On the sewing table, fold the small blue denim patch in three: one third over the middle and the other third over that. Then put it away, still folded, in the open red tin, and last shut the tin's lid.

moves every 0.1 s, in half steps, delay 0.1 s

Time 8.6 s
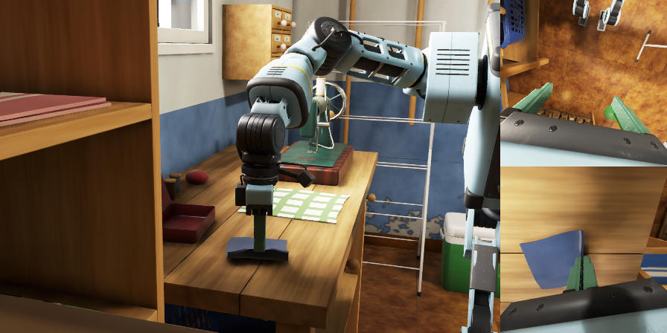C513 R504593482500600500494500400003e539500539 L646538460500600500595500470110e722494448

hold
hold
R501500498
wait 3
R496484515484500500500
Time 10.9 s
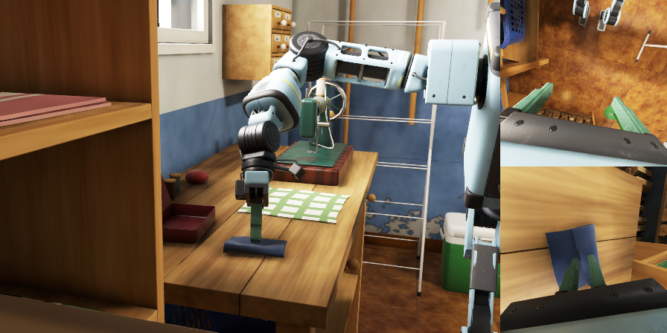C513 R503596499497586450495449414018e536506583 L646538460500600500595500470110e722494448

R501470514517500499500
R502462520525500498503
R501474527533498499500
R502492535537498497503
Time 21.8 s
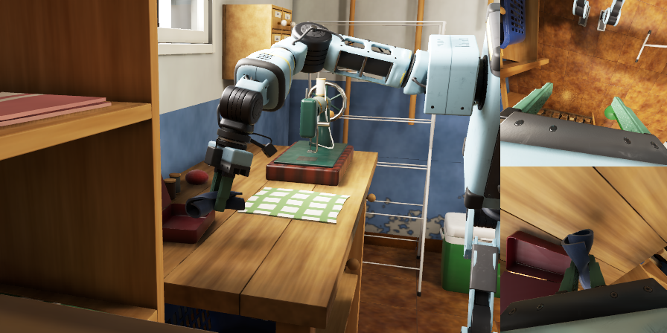C513 R482582510476596488550501414018e536500575 L646538460500600500595500470110e722494448

R468500526502464501500
R468502526502464501500
R465500526502464501500
R467498527502462501500
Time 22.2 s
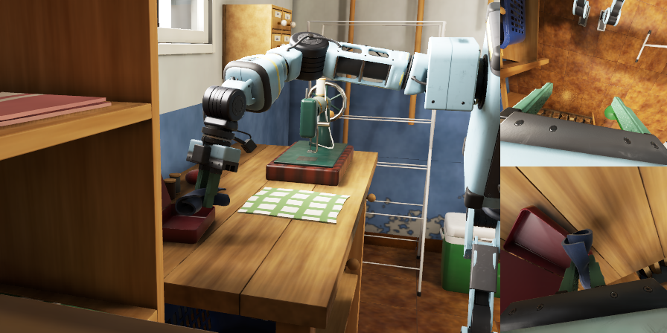C513 R475583516481596482574502433018e535506580 L646538460500600500595500470110e722494448

R468498526500462503500
R468498523500464503500
R468496523500468503500e497576503
R470498527502472501500e500594497
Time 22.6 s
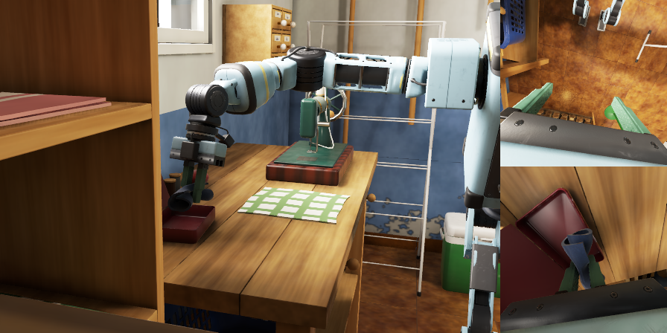C513 R469582520485596478588503453018e535513581 L646538460500600500595500470110e722494448

R472500521502472501500e503582481
R471502522503470503500e500558466
R473498519500472503500e498538462
R485500511502484501500e499516476
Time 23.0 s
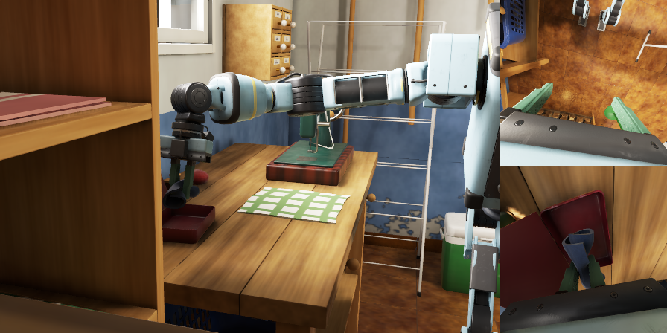C513 R462582526491596475597503476018e535530578 L646538460500600500596500470110e722494448

hold
R499498502502500501500
hold
hold
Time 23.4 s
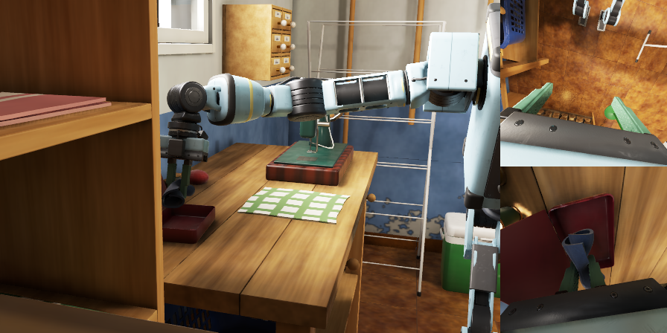C513 R461582527492597475598503481018e535532574 L646538460500600500596500470110e722494448

hold
R511518493
R522538490
R516550493
R507552498
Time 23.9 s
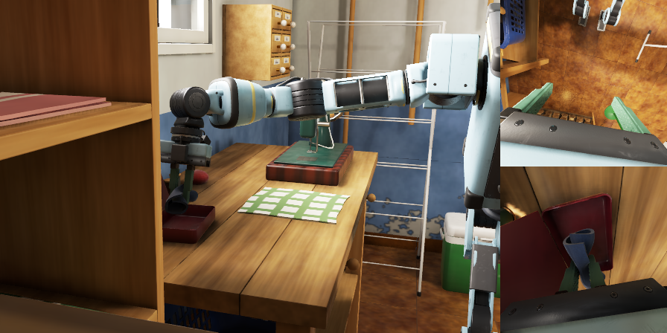C513 R462585526492597475598504481018e535533577 L646538460500600500595500470110e722494448

R501548498
R500538500
R500526500
R500518500
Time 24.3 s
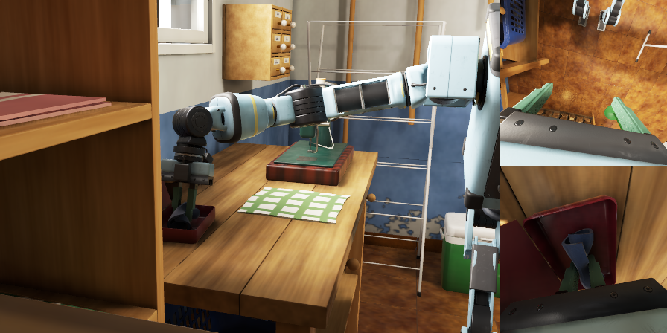C513 R464596526492597475598504481018e536537577 L646538460500600500595500470110e722494448

R498510499
hold
hold
hold
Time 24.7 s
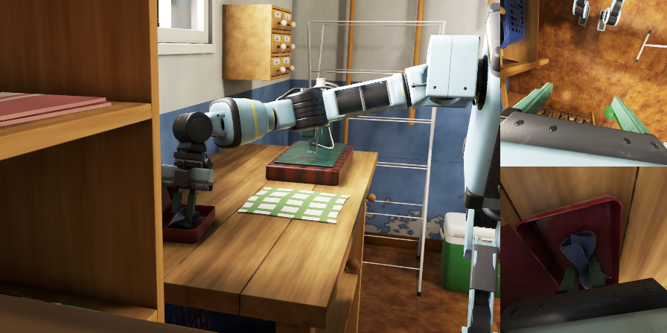C513 R464599525492597475598504481018e536539576 L646538460500600500595500470110e722494448

R500500503500500500506
R500500503500500500513
R500498503
R502498501500500500507
hold
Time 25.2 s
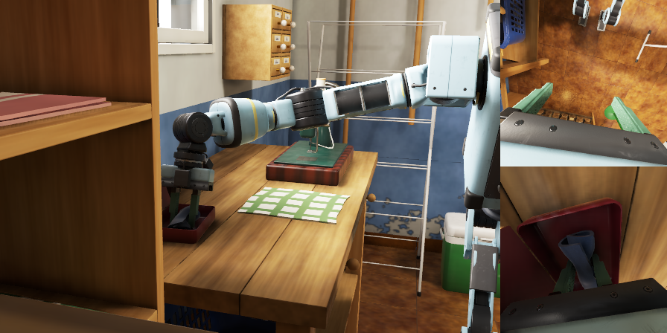C513 R464599526492597475598504481031e536538576 L646538460500600500596500470110e722494448

R500502497500500500507
hold
R500500497500500500507
hold
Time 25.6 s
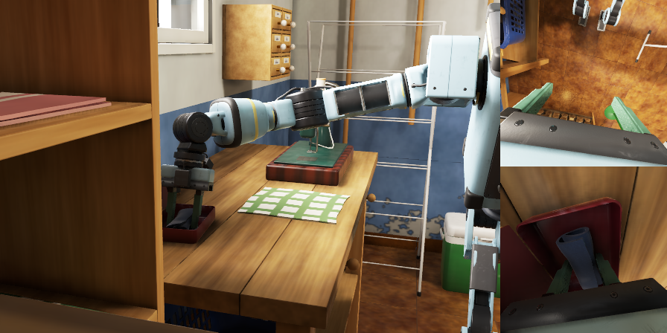C513 R464599526492597475598504481045e536538576 L646538460500600500595500470110e722494448

R500500497
hold
hold
hold
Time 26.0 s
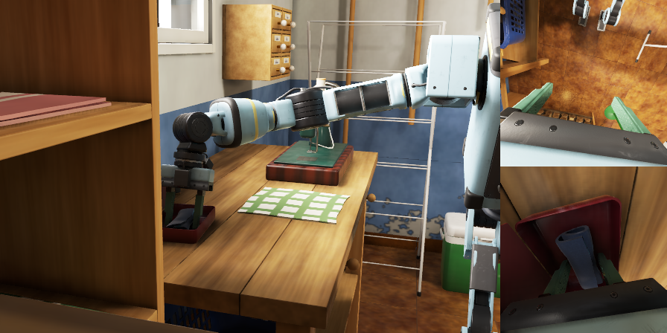C513 R464598525491597475598504481052e536539576 L646538460500600500595500470110e722494448

R500494500500500500504
R500484500
R500464500
R501452498500500500486
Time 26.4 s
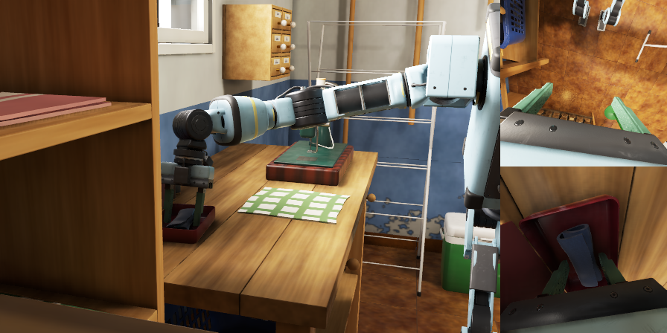C513 R464596525491597475598504481056e536538576 L646538460500600500595500470110e722494448

R500454497
R502468494500500500475
R502482491
R501498493500500500486
